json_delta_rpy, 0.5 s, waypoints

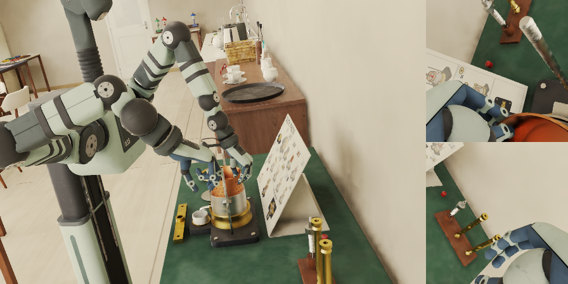R 456 -368 380, 0 0 -100, 91 42 0, 19, tips 13 23 104, 20 55 105, 5 55 105, -8 34 55. L 436 63 175, -21 5 -98, -93 30 21, 0, tips 13 -33 104, 20 -42 105, 5 -43 105, -9 -36 47. Base. Camera 708 -1109 759, -26 90 -34, 96 22 -15

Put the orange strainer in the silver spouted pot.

{"right": {"position": {"x": -0.5, "y": 0.2, "z": 0.3}, "thumb": {"thumb_x": 0.0, "thumb_y": 0.1, "thumb_z": 0.0}, "index": {"index_x": 0.0, "index_y": 0.3, "index_z": 0.0}, "ring": {"ring_x": 0.0, "ring_y": 0.0, "ring_z": 0.1}}, "left": {"position": {"x": -0.7, "y": 1.9, "z": -30.9}, "rotation": {"roll": 0.2, "pitch": 0.3, "yaw": 0.0}, "thumb": {"thumb_x": 8.5, "thumb_y": -39.0, "thumb_z": -28.0}, "index": {"index_x": -6.7, "index_y": 21.5, "index_z": -12.5}, "middle": {"middle_x": -2.2, "middle_y": 19.9, "middle_z": -14.9}, "ring": {"ring_x": 0.0, "ring_y": 0.4, "ring_z": 0.7}}}
